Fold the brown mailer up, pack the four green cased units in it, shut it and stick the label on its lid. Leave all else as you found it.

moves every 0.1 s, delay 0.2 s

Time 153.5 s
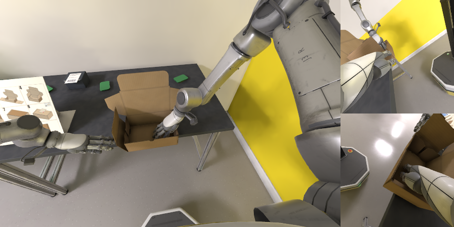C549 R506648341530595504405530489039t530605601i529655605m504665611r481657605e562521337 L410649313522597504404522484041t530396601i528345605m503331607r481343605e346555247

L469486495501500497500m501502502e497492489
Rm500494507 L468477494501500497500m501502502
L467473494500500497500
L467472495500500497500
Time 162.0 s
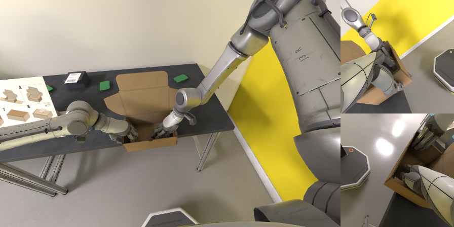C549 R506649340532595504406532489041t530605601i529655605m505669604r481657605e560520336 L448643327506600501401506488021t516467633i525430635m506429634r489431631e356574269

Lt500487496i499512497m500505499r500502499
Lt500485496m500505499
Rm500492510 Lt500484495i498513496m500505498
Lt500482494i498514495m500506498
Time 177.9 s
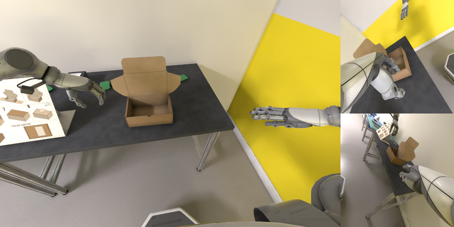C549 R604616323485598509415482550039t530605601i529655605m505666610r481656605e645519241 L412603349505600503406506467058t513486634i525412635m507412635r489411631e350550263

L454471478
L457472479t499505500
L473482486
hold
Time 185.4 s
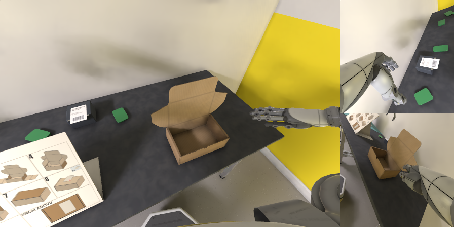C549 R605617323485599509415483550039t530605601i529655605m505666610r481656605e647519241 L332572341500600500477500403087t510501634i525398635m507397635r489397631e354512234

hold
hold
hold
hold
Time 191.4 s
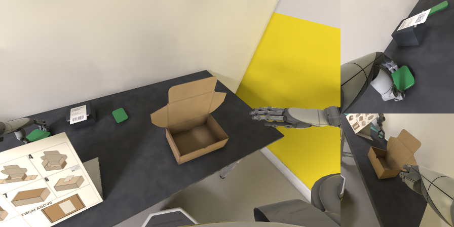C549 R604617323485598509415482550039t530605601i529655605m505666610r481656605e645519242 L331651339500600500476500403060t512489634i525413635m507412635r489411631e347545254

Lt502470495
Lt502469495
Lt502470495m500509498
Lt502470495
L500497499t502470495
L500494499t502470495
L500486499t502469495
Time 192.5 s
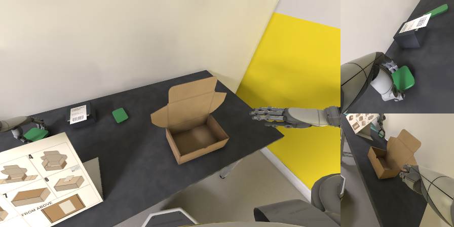C549 R604617323485598509415483550039t530605601i529655605m505666610r481656605e645519241 L331644339500600500476500403060t512489634i525413635m507413635r489411631e347539250

L501449499t502469495e502475487
L501449499t502469495
L501448500t502470495
L500449499t501470495
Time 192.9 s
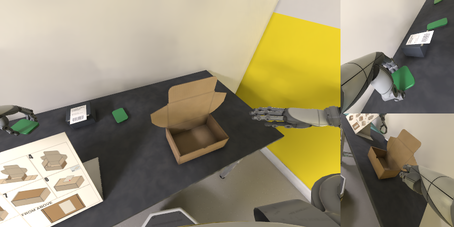C549 R604617323485598509415483550039t530605601i529655605m505666610r481656605e645520242 L331624339500600501476501403060t512489634i525413635m507413635r489411631e348529243

L500449499t501469495
L500449499t501469495
L501449499t501469495
L501449499t501469495
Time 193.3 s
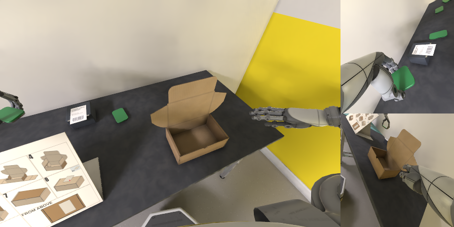C549 R604617323485598509415483550039t530605601i529655605m505666610r481656605e645520242 L331606339500600501476501403060t512489634i525413635m507413635r489411631e348524237

L500449499t501470495e503489497
L500448500t501469495
L501448500t501469495
L501460499t501469495
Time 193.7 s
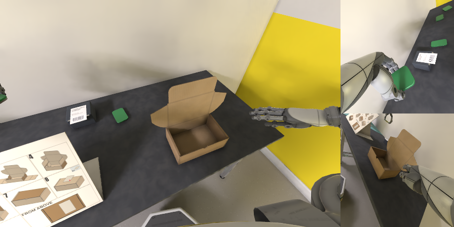C549 R604617323485598509415483550039t530605601i529655605m505666610r481656605e645520242 L331585339500600501476501403060t512489634i525413635m507413635r489411631e349521233

L500480499t501469495
L500494499t501469495
Lt501469495
Lt501469495
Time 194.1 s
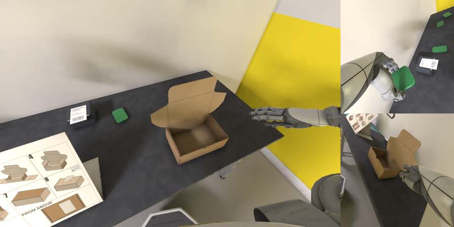C549 R604617323485598509415482550039t530605601i529655605m505666610r481656605e645520242 L331569339500600501476500403060t512489634i525413635m507413635r489411631e349518232

Lt501469495 B499497503
Lt501469495 B497489513
Lt501470495 B493478528
Lt501470495 B489466542
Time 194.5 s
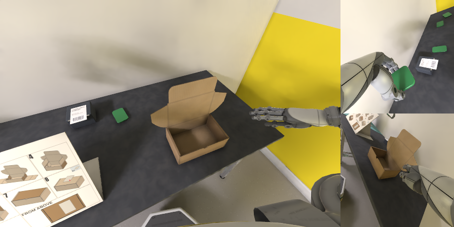C549 R605617323485598509415483550039t530605601i529655605m505666610r481656605e646520242 L331569339500600500476500403060t512489634i525413635m507413635r489411631e350518232

Lt501469495 B487455553
Lt501469495 B485447563
Lt501469495 B484442570
Lt501470495 B483438575
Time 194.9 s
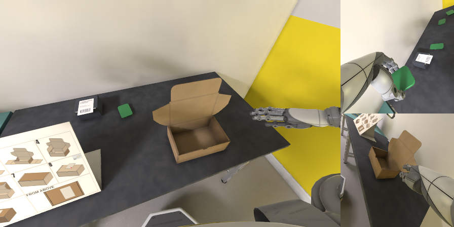C549 R605616323485598509415483550039t530605601i529655605m505666610r481656605e647520241 L332569339500600500476500403060t512489634i525413635m507413635r489411631e351518232

Lt501469495 B483437576
Lt501469495 B484440573
L501499499t501469495 B485445567
Lt501469495i499517497 B487452558
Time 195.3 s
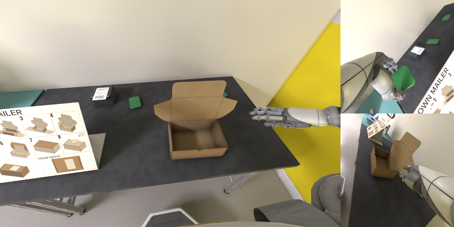C548 R604617324485598509415483550039t530605601i529655605m505666610r481656605e645520242 L331569340500600500476500403060t512489634i525413635m507413635r489411631e350518233

Lt501469495 B489461547
Lt501469495 B491472534
Lt501470495 B495484520
Lt501470495
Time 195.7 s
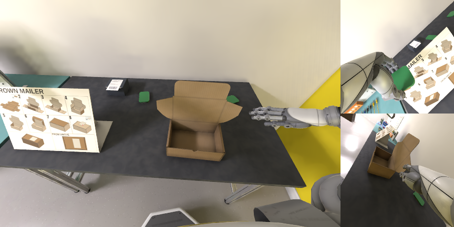C548 R604617324485598509415482550039t530605601i529655605m505666610r481656605e644520243 L331568340500600501476501403060t512489634i525413635m507413635r489411631e348518233

Lt501469495
L498501500499500500500t501469495
Lt501469495
Lt501469495
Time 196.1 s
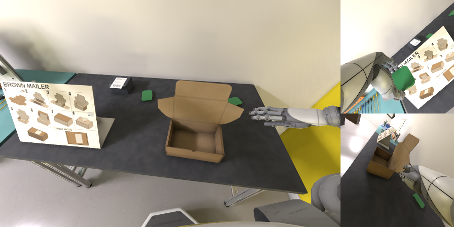C549 R604617324485598509415483550039t530605601i529655605m505666610r481656605e645520242 L331569339500600500476500403060t512489634i525413635m507413635r489411631e349518233

Lt501469495
L501498498t501469495
Lt501469495
L499499499t501469495
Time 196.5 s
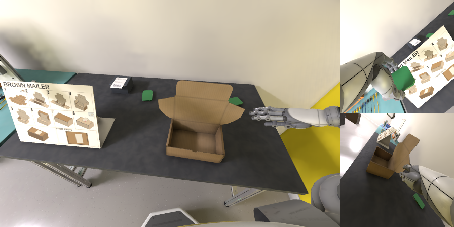C549 R604617323485598509415482550039t530605601i529655605m505666610r481656605e645520242 L331569339500600500476500403060t512489634i525413635m507413635r489411631e349518233

Lt501469495
L504499498t501469495
L524505497500505500500t501469495
L547511496500510500500t501469495
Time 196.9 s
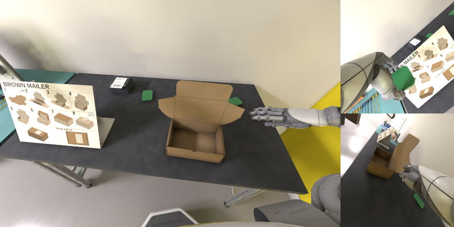C549 R604617323485598509415483550039t530605601i529655605m505666610r481656605e646520242 L331569339500600500476500403060t512489634i525413635m507413635r489411631e350518233

L560515495500513500500t501469495
L563515495500514500500t501469495
L562516495500514500500t501469495
L563516495500514499500t501469495
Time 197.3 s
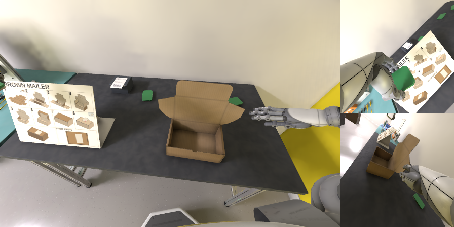C549 R604617323485598509415483550039t530605601i529655605m505666610r481656605e645520242 L347573338499600500464499407060t512489634i525413635m507413635r489411631e349519230

L563516495500514499500t501469495e502496509
L563516495500513499500t501469495
L562515495500513499500t501469495
L562516494500514499500t501469495
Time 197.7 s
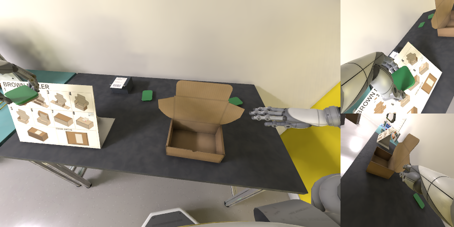C549 R604617323485598509415483550039t530605601i529655605m505666610r481656605e645520242 L373581337499600500446499416060t512489634i525413635m507413635r489411631e349519231

L562516495500514499500t501469495
L562516495500514499500t501469495e506494530
L562516495500514499500t501469495e508494534
L562516495500513499500t501469495e510495538
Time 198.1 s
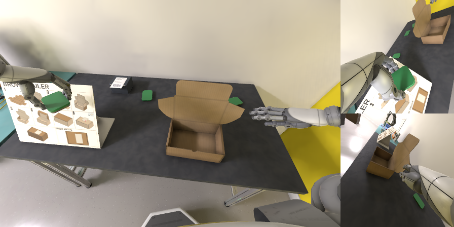C549 R604617323485598509415483550039t530605601i529655605m505666610r481656605e645519242 L399587335499600500431499428060t512489634i525413635m507413635r489411631e350518239

L563517494500513499500t501469495e512497542
L562516495501514499500t501469495e515499545
L562516495501514499500t501469495e519500548
L561516495500513499500t501469495e523501550
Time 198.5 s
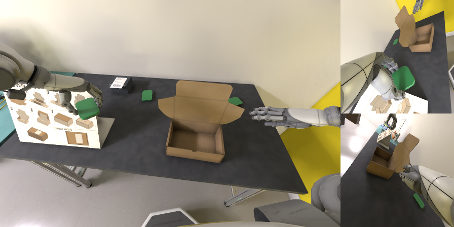C549 R604617323485598509415483550039t530605601i529655605m505666610r481656605e645520242 L425595334499600499418499442060t512489634i525413635m507413635r489411631e354515254

L562516495500513499500t501469495e527504552
L562516495501514499500t501469495e530508552
L562517494501514499500t501469495e533511551
L561516495500513499500t501469495e538513550
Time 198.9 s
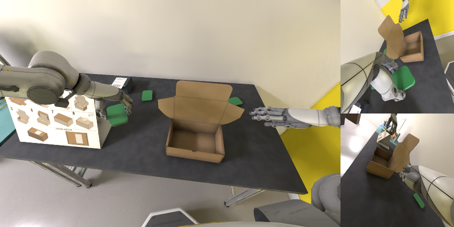C549 R604617323485598509415483550039t530605601i529655605m505666610r481656605e645520242 L454603332499600499408499462060t512489634i525413635m507413635r489411631e367517280

L561516495500513499500t501469495e541515548
L562516495501514499500t501469495e546515546
L561516495501514499500t501469495e550515542
L562516495501513499500t501469495e553515538
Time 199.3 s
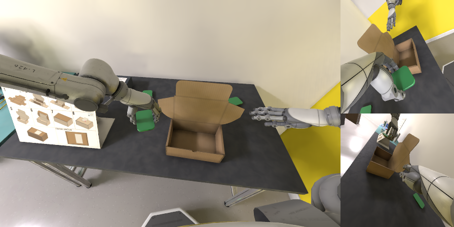C549 R604617323485598509415483550039t530605601i529655605m505666610r481656605e645519241 L477609330499600499402499478060t512489634i525413635m507413635r489411631e379520296

L562516495501513499500t501469495e557515534
L561516495501513499500t501469495e561516530
L561516496500513499500t501469495e561516525
L559514496500513499500t501469495e560519520
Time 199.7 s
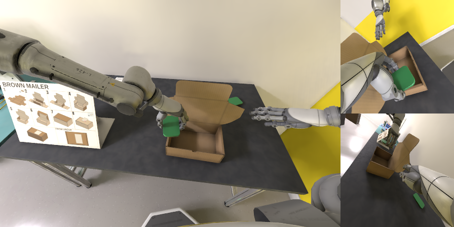C549 R604617323485598509415482550039t530605601i529655605m505666610r481656605e645519241 L503616328499600500400499498060t512489634i525413635m507413635r489411631e402526312

L539509496501509499500t501469495e538513511
L515502498t501469495
Lt501469495
Lt501469495
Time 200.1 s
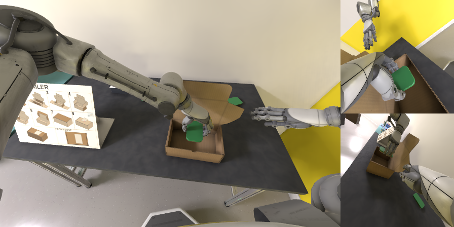C549 R604617323485598509415482550039t530605601i529655605m505666610r481656605e644519241 L525623327499600499401499515060t512489634i525413635m507413635r489411631e423532320

Lt501469495
L500500499t501469495
L500507499t501469495
L499522500t501469495
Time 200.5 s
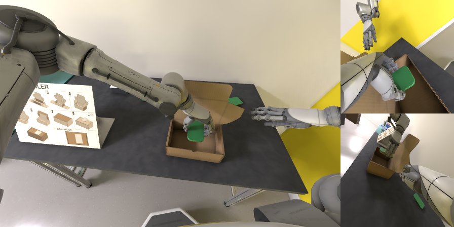C549 R604617323485598509415482550039t530605601i529655605m505666610r481656605e645519241 L526622327500600500401500516060t512489634i525413635m507413635r489411631e424532320

L498535501t501469495
L498539502t501469495
L498537501501501499500t501469495e507526503
Re501501503 L499532500t501469495e507523502
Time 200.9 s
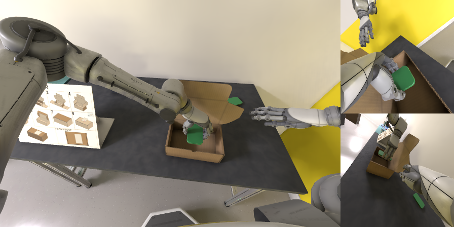C549 R604617323485598509415482550039t530605601i529655605m505666610r481656605e644519241 L526631328500600500401500515060t512489634i525413635m507413635r489411631e425538322

L499526499t501469495
L499519499t501469495
L499514499500500500500t501469495
L499505499t501469495r501504500
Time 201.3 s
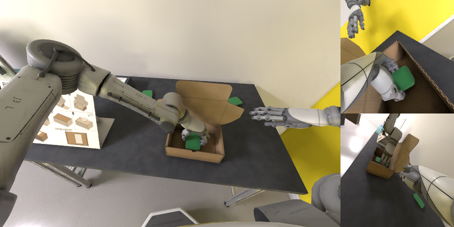C549 R604617323485598509415482550039t530605601i529655605m505666610r481656605e644520241 L526646329500600500401500516060t512489634i525413635m507413635r489411631e427549322

Lt501469495
Lt501469495
Lt501469495
Lt501469495
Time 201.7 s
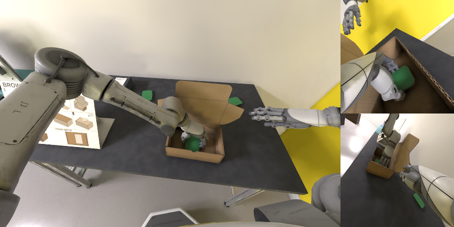C549 R604617323485598509415482550039t530605601i529655605m505666610r481656605e644520241 L525649329500600500401500516060t512489634i525413635m507413635r490411632e427552323

Lt501469495
Lt501469495
L499499498t501469495i498517497
Lt501469495
Lt501469495
Lt501469495
Lt501475497i499514498m499507499
Lt500491500i500505500m500503500r500501500
Lt500501500i500499500m501500500r500499500
Lm500499500
Li500499500m500499500r500499500
Lt500499500i500499500m500499500r500499500
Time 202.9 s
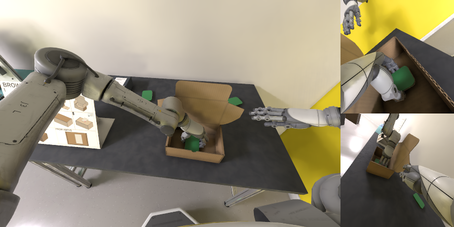C549 R604617323485598509415482550039t530605601i529655605m505666610r481656605e644520241 L525649329500600500401500516064t512492634i525412635m507412636r490411632e427552323

Lt500502500i500497500m500497500r500497500
Lt499505500i500493500m500493500r500494500
Lt499508500i500489500m500490500r499491500
Lt499508500i500489500m499490500r499489500
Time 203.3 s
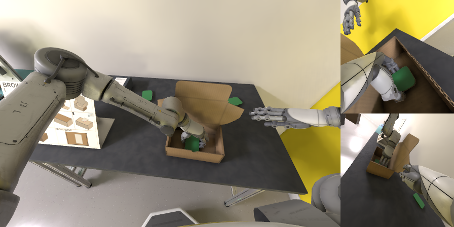C549 R604617323485598509415482550039t530605601i529655605m505666610r481656605e644520241 L525649329500600500401500516067t511493634i525410635m507409636r490408632e427552323

Lt499505500m499493500
Lt500501500
hold
hold
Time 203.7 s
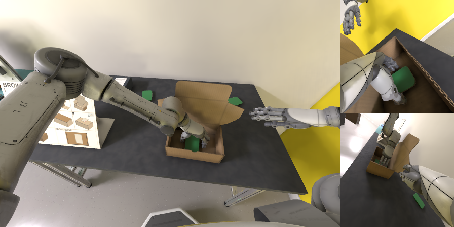C549 R604617323485598509415482550039t530605601i529655605m505666610r481656605e644520241 L525649329500600500401500516088t510501634i525398635m506398636r489397632e427552323

hold
L499493498
L499485498
L498470497
L498458495
L497451493e494463496
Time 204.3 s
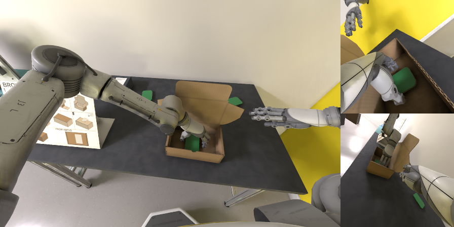C549 R604617323485598509415482550039t530605601i529655605m505666610r481656605e644520241 L525647329500600500401500516087t510501634i525397635m506398636r489396632e427550322

L494451490e492462494
L489452485e485462491
L484453481
L478454476
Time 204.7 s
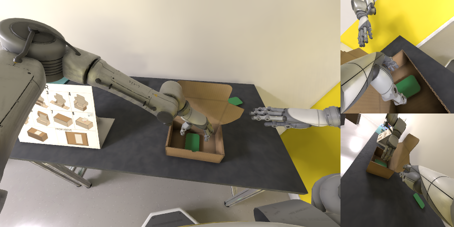C549 R604617323485598509415482550039t530605601i529655605m505666610r481656605e644520241 L524628326500600501401500516087t510501634i525397635m506397636r489396632e423535321

L474454471
L470455467e470465478
L471458467e471466476
L481473478
